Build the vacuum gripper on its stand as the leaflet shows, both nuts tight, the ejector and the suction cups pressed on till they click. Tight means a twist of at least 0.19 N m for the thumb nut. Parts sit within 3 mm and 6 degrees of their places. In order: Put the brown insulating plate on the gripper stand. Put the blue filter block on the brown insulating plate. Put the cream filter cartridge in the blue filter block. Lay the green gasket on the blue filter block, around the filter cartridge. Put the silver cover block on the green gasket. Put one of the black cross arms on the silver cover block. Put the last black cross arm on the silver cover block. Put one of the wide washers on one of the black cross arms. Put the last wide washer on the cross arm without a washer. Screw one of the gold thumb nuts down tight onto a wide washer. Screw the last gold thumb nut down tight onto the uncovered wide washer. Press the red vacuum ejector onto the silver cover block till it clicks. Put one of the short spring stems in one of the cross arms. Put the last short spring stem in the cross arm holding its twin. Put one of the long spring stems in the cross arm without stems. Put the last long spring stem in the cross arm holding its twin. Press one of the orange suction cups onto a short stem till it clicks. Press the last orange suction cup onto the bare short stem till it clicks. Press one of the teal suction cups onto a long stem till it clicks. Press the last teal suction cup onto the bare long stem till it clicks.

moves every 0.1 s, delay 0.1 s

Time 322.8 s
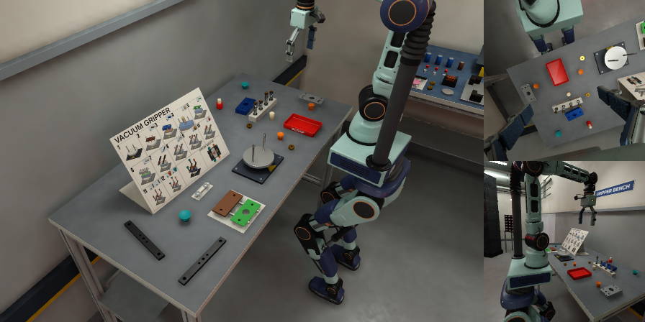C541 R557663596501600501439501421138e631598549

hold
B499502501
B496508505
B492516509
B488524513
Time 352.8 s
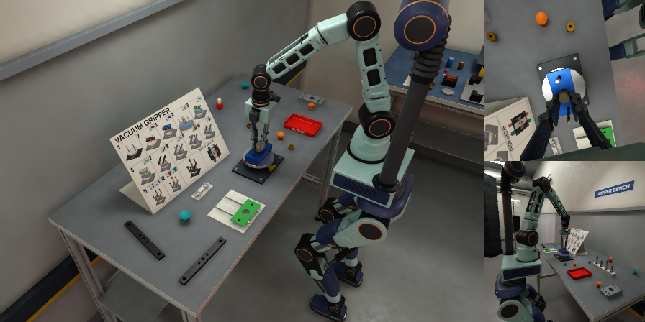C541 R516723532499600501584501446022e587602523

hold
R500505500
R500510500
R500508500
R500502500500500500517
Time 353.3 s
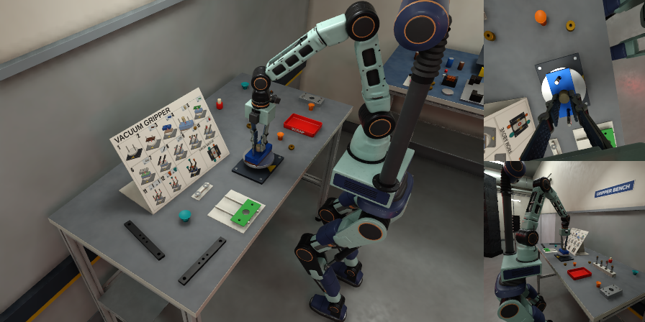C541 R516725532499600501584501446022e586603523

hold
hold
hold
hold
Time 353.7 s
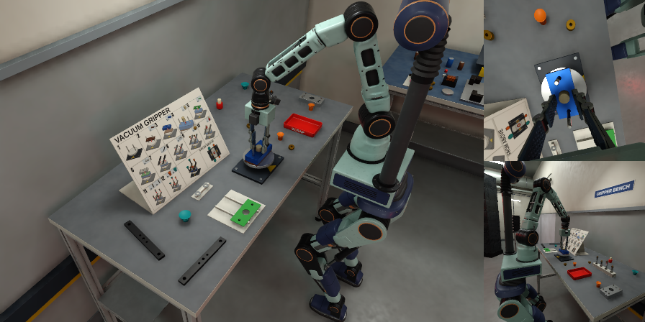C541 R516725532499600501584501446040e586603523

hold
R501488501
R501475500500500500532
R499466493
R496465484
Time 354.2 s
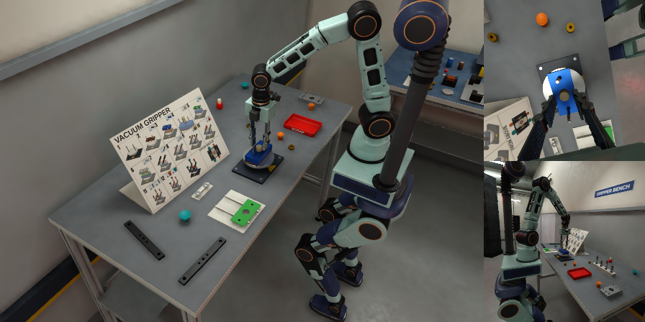C541 R516718531499600501584501446047e591601523

R494476470
R492488458
R491499452
R490504451
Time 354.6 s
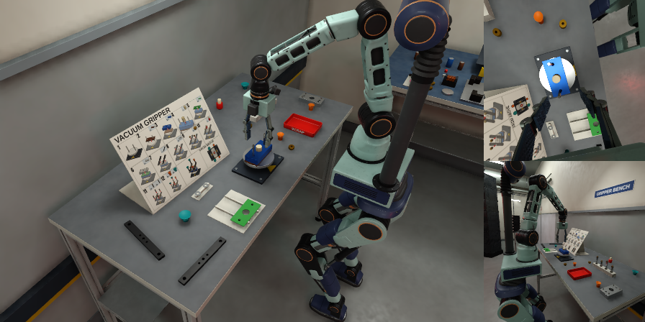C541 R513709517499600501584501446072e591601520

R490505451e486506485
R490505451
R491505451
R491506451
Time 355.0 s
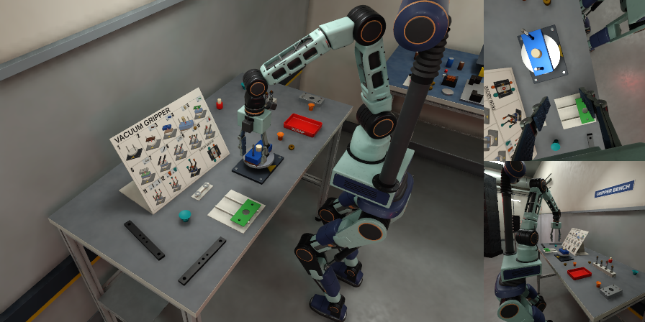C541 R508711495499600502584501446072e584604513

R492510452
R492515454
R493525459
R494534468
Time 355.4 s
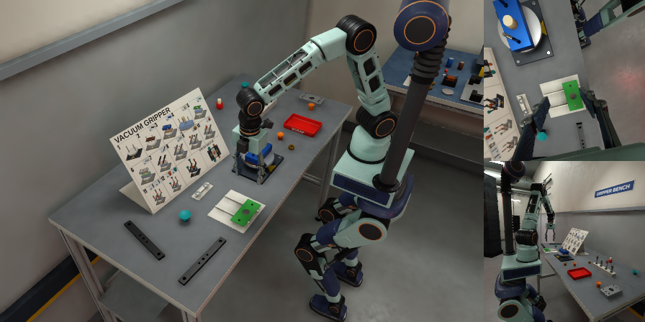C541 R505717475500600502584501446072e575609505

R496539480
R499538489
R500530496
R500519499
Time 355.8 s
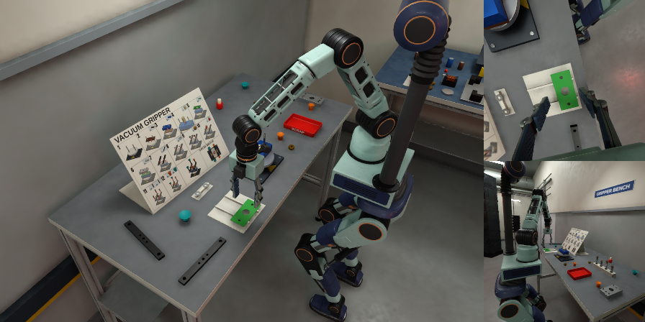C541 R503733467500600501584501446072e568615500

R500509500
hold
hold
hold
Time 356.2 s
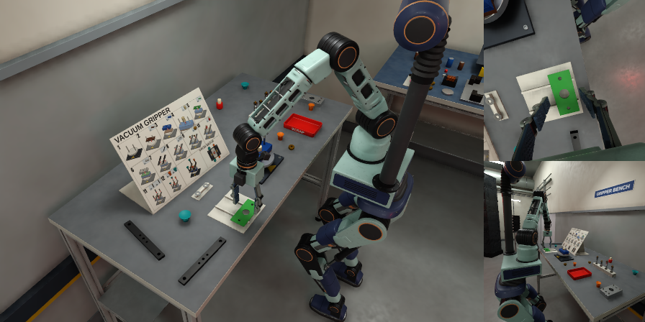C541 R503736467499600501584501446072e567616500

hold
R500509500
R499517499
R499517499
R499512499
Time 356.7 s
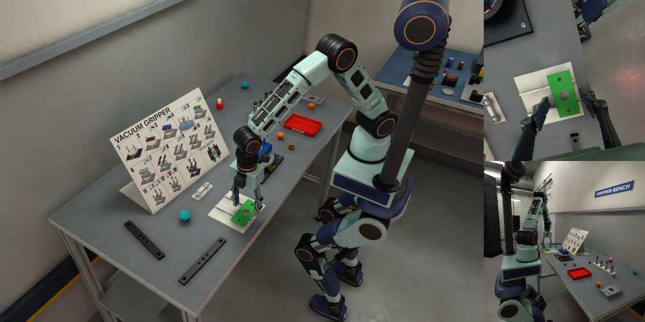C541 R503741467499600501584501446072e564618499

R500506500
hold
hold
R500500500500499500460
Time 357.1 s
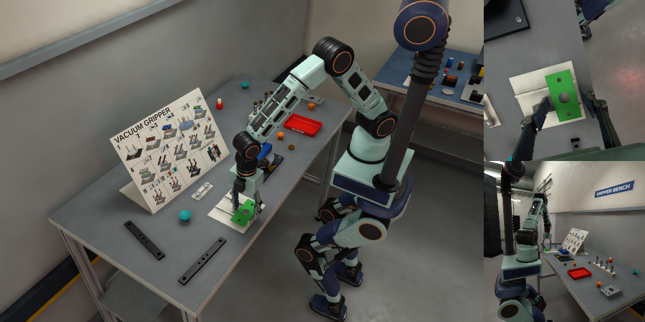C541 R503743467499600501584501446072e564619499

R499500499500499500460
R499500499500500500460
R500500500500501500460
R500501500500500500490
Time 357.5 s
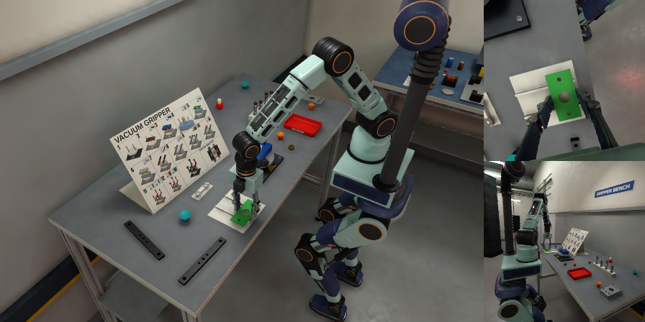C541 R503743466499600501584501446055e563619499

R500501500500500500490
R500501500500500500490
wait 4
R500486501e507494501
R501471503e514488505
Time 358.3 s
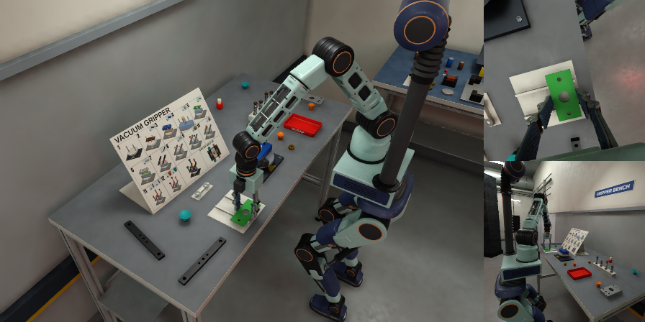C541 R503743467499600501584501447055e565618499

R502458509e520483511
R504454518e523481516
R506458529e524481519
R507466538
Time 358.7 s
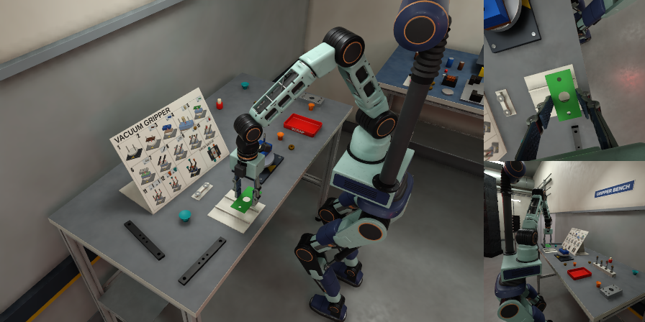C541 R504725472499600501585502447055e575609505

R508476544
R509481549
R510484551
R510484553
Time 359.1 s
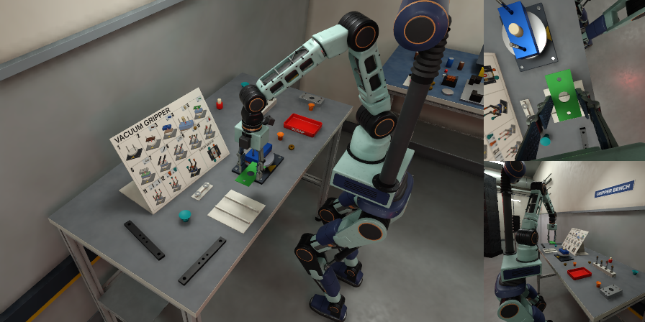C541 R508714492499600500585501447055e585604514

R510485553
R509486553
R510486553
R511488550
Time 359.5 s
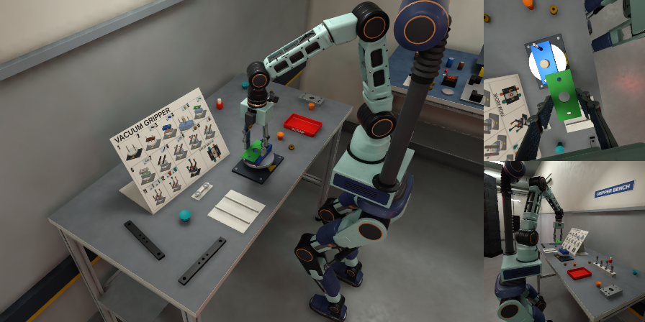C541 R513708515499600500585501447055e593601520

R509497542
R505508531
R502515518
R501517507
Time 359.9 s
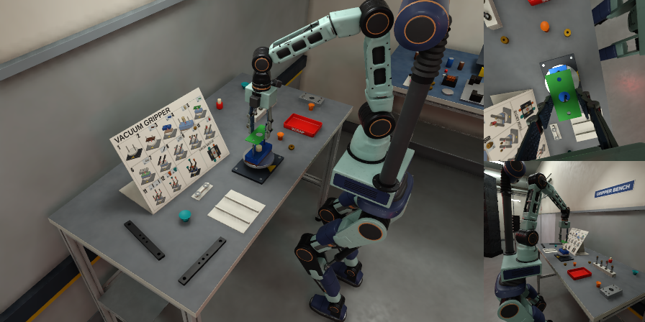C541 R516708532499600500584501447055e594600523

R500510501
R500503500500500500500
hold
hold
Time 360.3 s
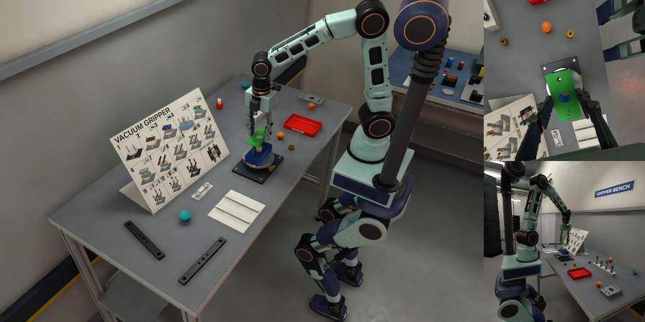C541 R516711533499600501585501447055e593601523

R499502499
R499504499
R499505499
R499505499
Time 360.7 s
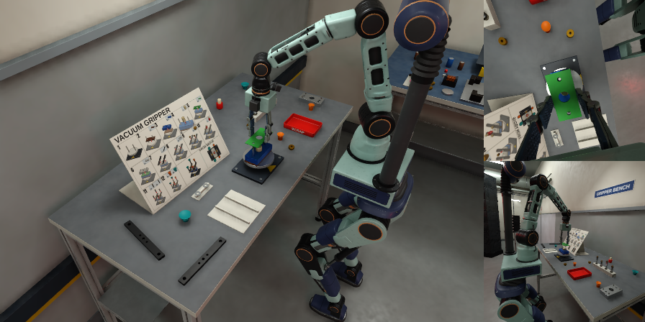C541 R516713532499600501584501447055e592601523

R500505499
R500505499
hold
R500501500
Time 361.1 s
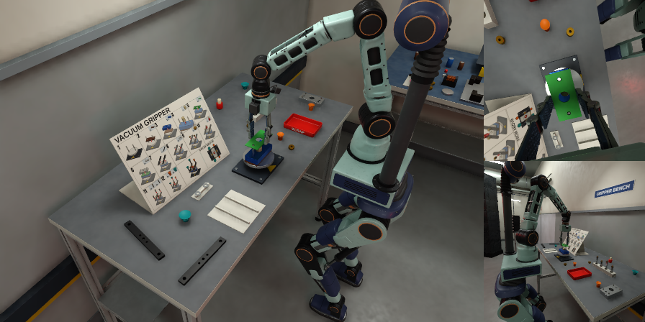C541 R516715532499600501584501447055e591601523

hold
hold
R500508500
R500517500
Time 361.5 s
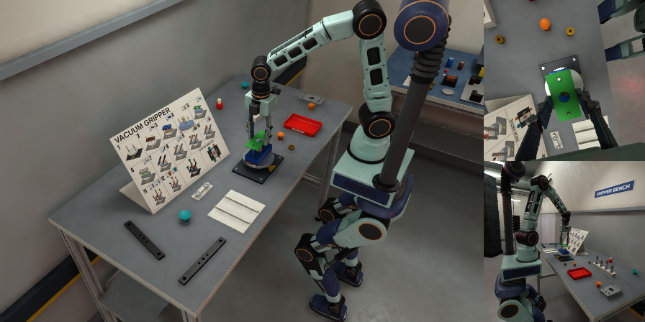C541 R516716532499600501585501447055e591601523

R500521500
R500520500
R500515499
R500510499
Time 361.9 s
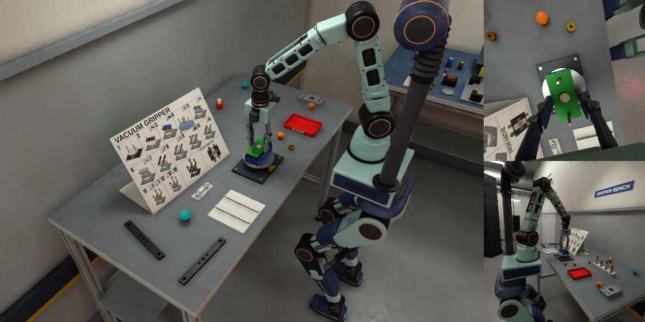C541 R516725532500600501584501446055e586603523

hold
R500502499500500500515
R500500500500500500513
hold
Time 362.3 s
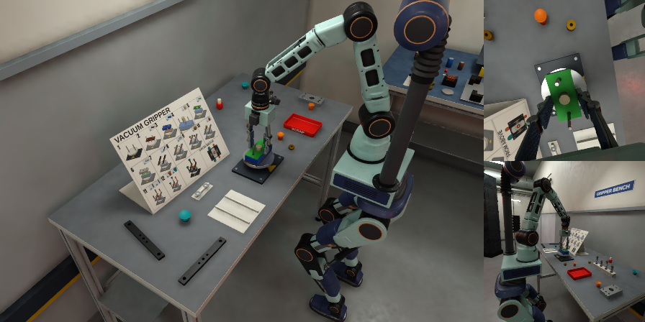C541 R516726532499600501585501447062e585603523

hold
R500500500
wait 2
R500488500
R500476502500500500508
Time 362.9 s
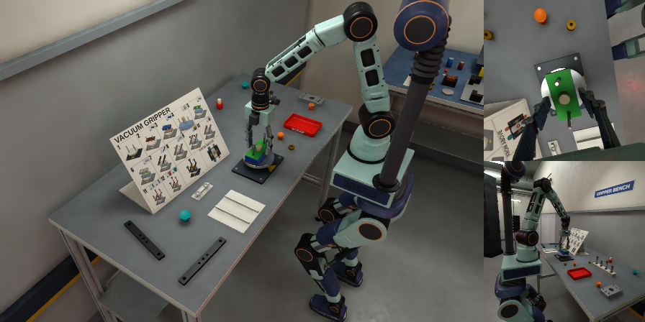C541 R516725532500600501584501447068e587603523

R504472509500502500500
R509476517500504500500
R513486523500509500500
R516496527500514500500
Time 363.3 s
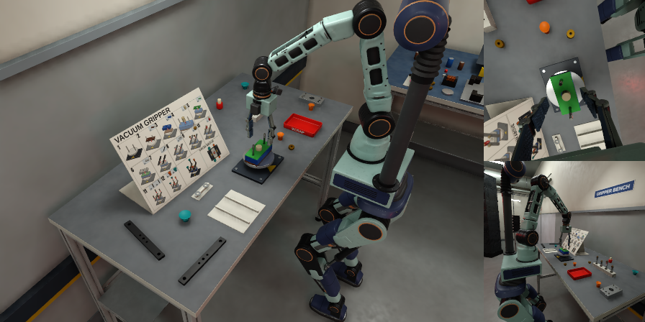C541 R518714537499600501582502443076e594600524

R519502534500516499500
R523504540500516499500
R526505544500516500500
R526504544500516500500
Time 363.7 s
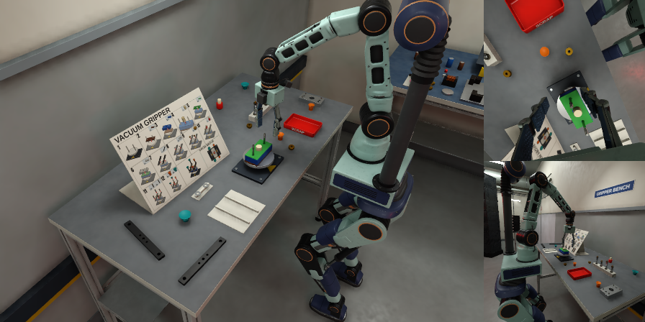C541 R528715552500600501566501425076e598600527

R526503545500516500500
R526504546501516499500
R526505546501516499500
R526505546501516500500
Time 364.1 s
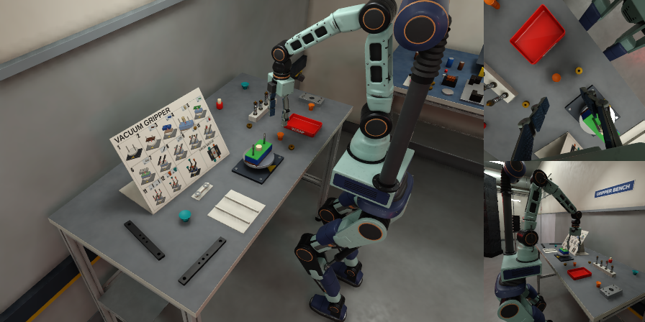C541 R539717572500600500546500411076e599600530

R526505547501516500500
R526505545501516499500e489504510
R526505546501516499500
R526504546500516500500
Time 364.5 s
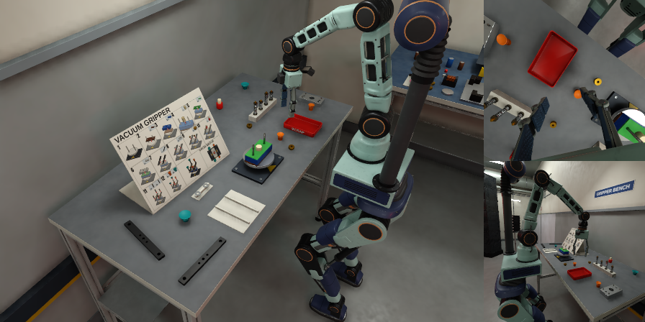C541 R551719592500600501522500403076e595601536

R527503546500516500500
R527503545501516500500
R526503544501516500500
R526504544501516500500
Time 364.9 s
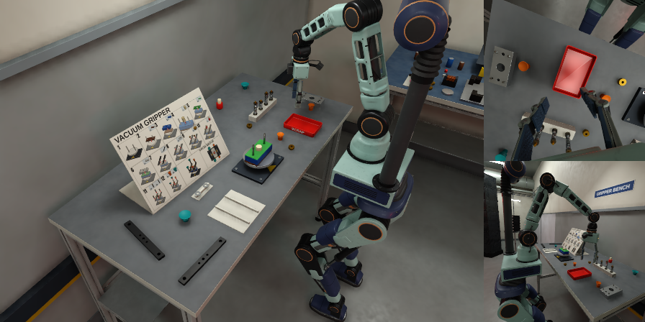C541 R563721612500600500498500400076e590605545

R525504544501516499500
R525503544501516499500
R525504545501516500500
R526504545501516500500e491518531
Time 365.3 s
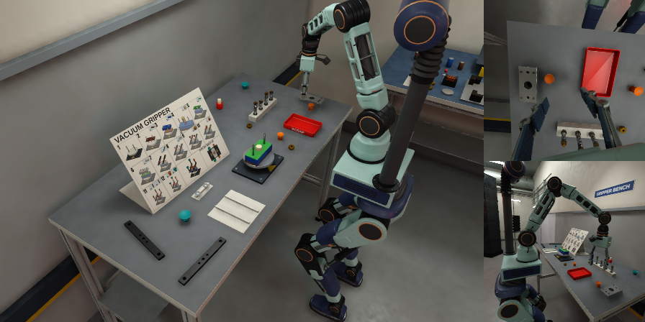C541 R574722632501600500474500404076e586611558

R524504540501516500500e492518527
R519505532501516500500
R515513525501512500500
R511521520501506500500
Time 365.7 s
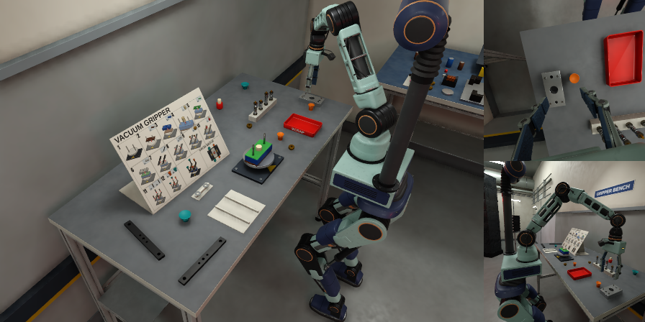C541 R584725648501600500451500413076e584619570

R506523511501502500500
R502518504501501500500
R501509500
hold
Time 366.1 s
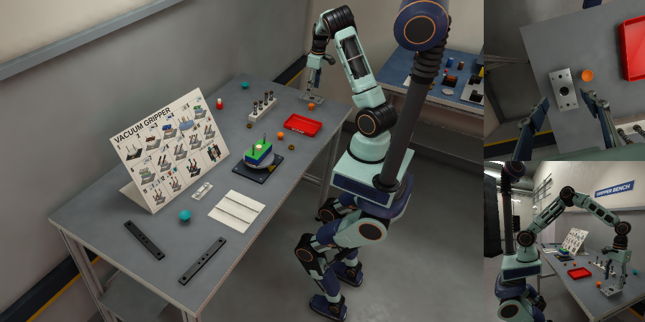C541 R586733652501600500448500415076e583623574

hold
hold
R499509499500501500500
R499518499
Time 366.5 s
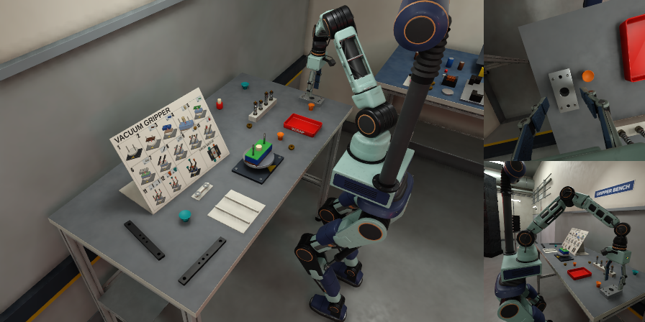C541 R586734652500600501448501415076e583623575

R499521500
R500520500
R500517500
R500513500
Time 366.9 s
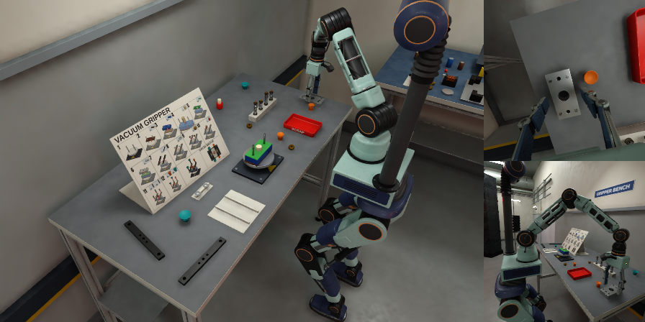C541 R586743652501600500447501415076e582627578

R500507500
R500502500
hold
R500500500500500500460
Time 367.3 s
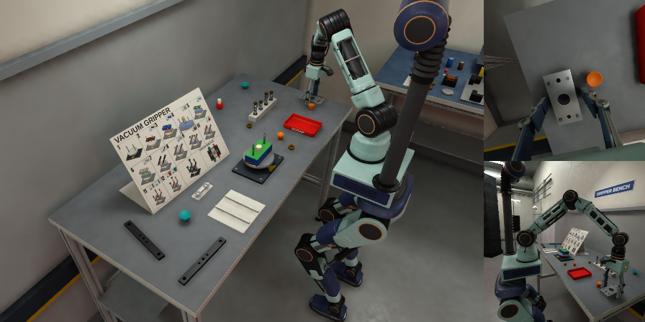C541 R586745652501600501447501415076e582627578

R500500500500500500460
R500500500500500500460
R500500500500500500460
R500500499500500500460
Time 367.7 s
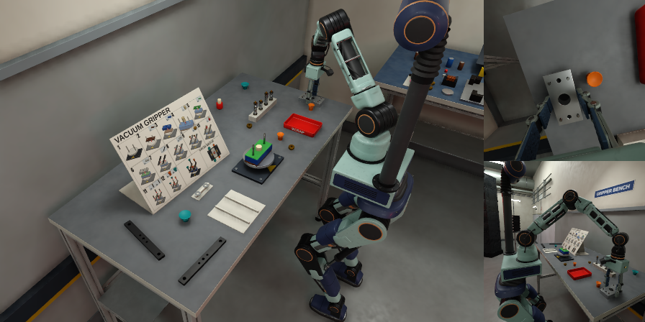C541 R586745652501600501447501415056e582627578

R500500499500500500490
R500500499500500500490
R500500499500500500490
hold
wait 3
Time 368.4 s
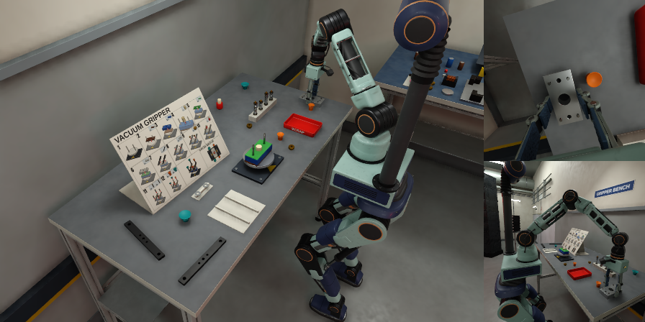C541 R586745651501600501447501415055e582627578

hold
R499485499500502500500
R497470496500503500500
R491463487500505500500
R486466477500508500500
